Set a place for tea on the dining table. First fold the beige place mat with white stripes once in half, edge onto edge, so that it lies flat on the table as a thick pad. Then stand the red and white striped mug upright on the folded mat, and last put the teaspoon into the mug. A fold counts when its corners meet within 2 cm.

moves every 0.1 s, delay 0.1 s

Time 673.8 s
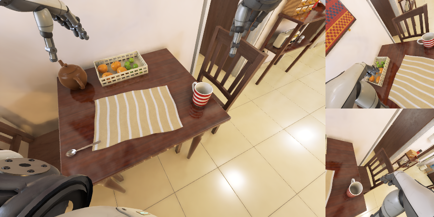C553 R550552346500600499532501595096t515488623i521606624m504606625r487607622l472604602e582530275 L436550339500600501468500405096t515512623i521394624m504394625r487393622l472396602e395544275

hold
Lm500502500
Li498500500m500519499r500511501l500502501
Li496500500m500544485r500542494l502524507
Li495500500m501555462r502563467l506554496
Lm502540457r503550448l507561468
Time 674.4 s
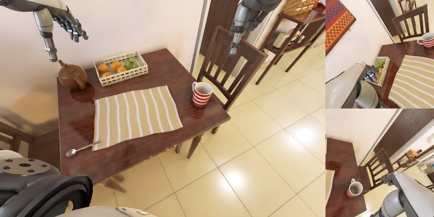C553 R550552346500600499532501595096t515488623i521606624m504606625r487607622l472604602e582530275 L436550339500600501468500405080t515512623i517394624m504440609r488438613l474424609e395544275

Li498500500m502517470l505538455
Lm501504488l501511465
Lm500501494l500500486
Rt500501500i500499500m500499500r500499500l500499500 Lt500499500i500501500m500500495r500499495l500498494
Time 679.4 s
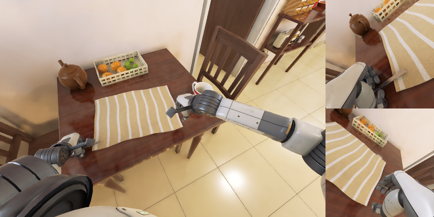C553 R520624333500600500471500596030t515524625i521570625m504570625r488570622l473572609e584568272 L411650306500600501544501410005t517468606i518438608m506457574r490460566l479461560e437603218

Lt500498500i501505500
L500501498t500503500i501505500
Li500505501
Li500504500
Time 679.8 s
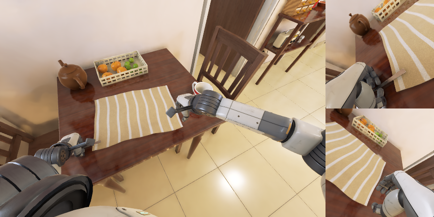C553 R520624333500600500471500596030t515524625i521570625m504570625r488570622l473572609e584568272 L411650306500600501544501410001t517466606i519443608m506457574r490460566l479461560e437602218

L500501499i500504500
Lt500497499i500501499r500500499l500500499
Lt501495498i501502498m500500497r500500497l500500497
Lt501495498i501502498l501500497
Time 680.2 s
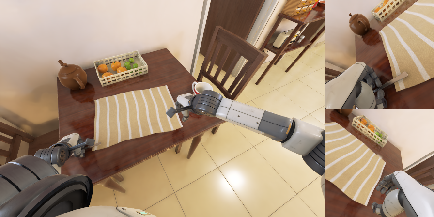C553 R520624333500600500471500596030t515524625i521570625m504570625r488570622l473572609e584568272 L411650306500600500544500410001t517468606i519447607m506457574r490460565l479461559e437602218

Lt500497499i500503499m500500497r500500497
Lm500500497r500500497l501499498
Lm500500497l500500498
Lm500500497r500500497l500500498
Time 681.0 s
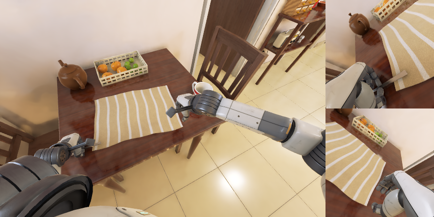C553 R520624333500600500471500596030t515524625i521569625m504570625r488570622l473572609e584568272 L412650306500600500544500410000t518465606i519447607m506457566r490460559l479460554e437602217

L505488487500508500500l500499499e484479482
L508491480500511499500r499498499
L510496476500513499500
L509502476501513500500t500496498
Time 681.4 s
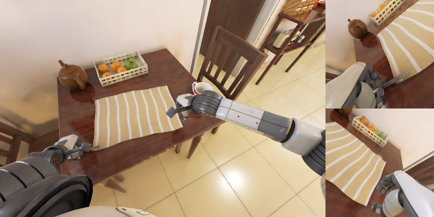C553 R520625333500600500471500596030t515524625i521570625m504570625r488570622l473572609e584568272 L414645299500600500532500405000t518465607i519449607m507456564r490458557l478459552e430592207

L508507478501512500500
L506510484500508500500
L503512493
L501510499500501499500
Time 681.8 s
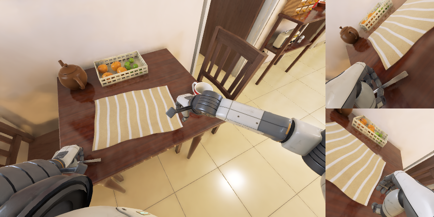C553 R520625333500600500471500596030t515524625i521570625m504570625r488570622l473572609e584568272 L417648291500600501518501402000t518465607i519449607m507456564r490457557l478459552e430585202

L501505500
L501502499499500500500
hold
Li500503499
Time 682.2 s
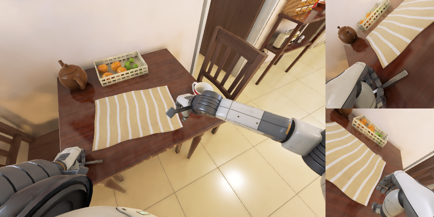C553 R520625333500600500471500596030t515524625i521569625m504570625r488570622l473572609e584568272 L418650291500600500517500401000t517465606i519449607m507456564r490457557l478459552e430585202

Lt500498499i500501499
L500501500t500501500i501500500
L500497500t500503500i500498500
L500492500t500505500i499496500
L500486500t500511500i498485500m500501503r500500502l500500502
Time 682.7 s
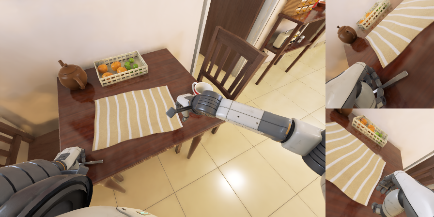C553 R520625333500600500471500596030t515524625i521569625m504570625r488570622l473572609e584568272 L418650291500600500517500401000t517466606i520448607m507456564r490457557l478459552e429585202

L500480500t500506500m500501506l500501504
L499478501m500500506r501503504l500501503
L500479501m500500506r500501503
L500485500i499499501l501500502
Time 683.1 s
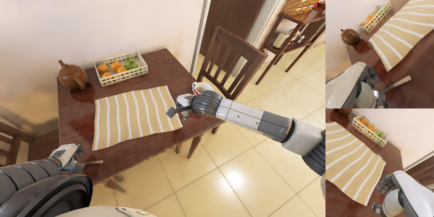C553 R520625333500600500471500596030t515524625i521569625m504570625r488570622l473572609e584568272 L418642291500600500517500401014t517474606i518434607m507457570r490458560l478460555e428582201

Lm500500503r500500502
Lr500500502
Lr500500502l500500502
Lr500500502
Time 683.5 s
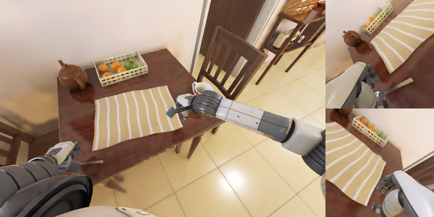C553 R520625333500600500471500596030t515524625i521570625m504570625r488570622l473572609e584568272 L418638291500600500517500401014t517474606i517432608m507456574r490459564l478460558e427581200

Lt500501502i500498502m500500501l500501502
Lt501507510i499490511m499499513r500502505
Lt502520517i500476517m498485536r500501526l502505515
Lt499528515i502468512m498453547r496469553l499488541
Lt499529507i504475504m499442535r496438549l494454546
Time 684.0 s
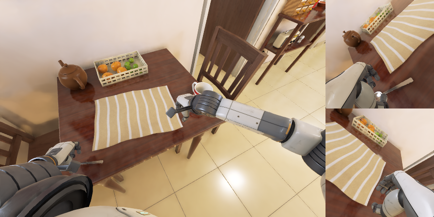C553 R520625333500600500471500596030t515524625i521569625m504570625r488570622l473572609e584568272 L418638291500600500517500401030t519482617i516420621m505455591r490462574l479463563e427581200

Lt498518500i503490500m500455513r497444528l492433525
Lt498509498i503496499m500478500r501467504l492448502
Lm500492499r501485498l499479494
Lr501490498l501493496
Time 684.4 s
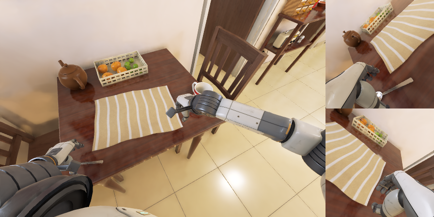C553 R520625333500600500471500596030t515524625i521570625m504570625r488570622l473572609e584568272 L418638291500600500517500401096t517511623i520396625m504397625r487403623l471402606e427581200

L501498502t499489501i500512501m500510500r500506499l502506503
L503493507497498499500t500483501i500517501m500512500r500511500l500511505
L506488513494497499500t500484501i500514501m500512500r500511500
L508483518491496498500t500487500i500512500m500512500r500511500l500511502e487525530
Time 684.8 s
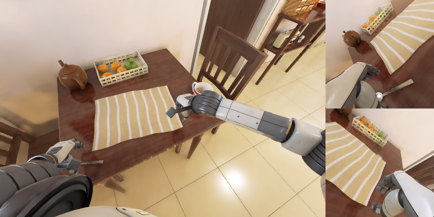C553 R520625333500600500471500596030t515524625i521569625m504570625r488570622l473572609e584568272 L419636293501600497519497402077t515498624i521409625m504404625r487405622l472408608e424583204

L510480520490494497500t500486500i500513500m500512500r500511500l500512500e483527540
L510479520490494497500t500486500i500511500m500512500r500511500l500511500e477518545
L508481517491495498500t500489500i500512500m500512500r500512500l500511500
L507486514493497499500t500492500i500505500m500512500r500512500l500505500
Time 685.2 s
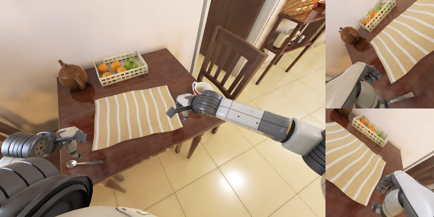C553 R520624333500600500471500596030t515524625i521570625m504570625r488570622l473572609e584568272 L422628300505599485525484405050t515484624i521422625m504417625r487416622l472421609e418591218

L505491509495498499500t500498500i500505500m500510500r500507500l500504500
L502495504t500498500i500503500m500505500r500506500
Li500502500m499500500
Lt499500500i500502500m500501500r500502500
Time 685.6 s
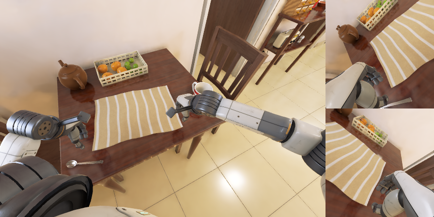C553 R520625333500600500471500596030t515524625i521570625m504570625r488570622l473572609e584568272 L425624304507597477528476407033t515477624i521430625m504430625r487429622l472428609e412592229

Lt500498500i500502500
R499502500 L501503500t500499500i500501500m500501500
R495509498 L506509502503500501500
R491517496 L511516504506500502500
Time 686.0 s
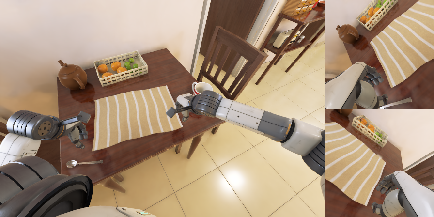C553 R520625333500600500471500596030t515524625i521570625m504570625r488570622l473572609e584568272 L425624304507597477528476407030t515476624i521431625m504430625r487430622l472428609e412592229

R487522495501501500500 L515521505509501503500
R486525495 L517524505510501504500
R486527495 L517527506510501503500
R489527496500501500500 L516528506510501503500
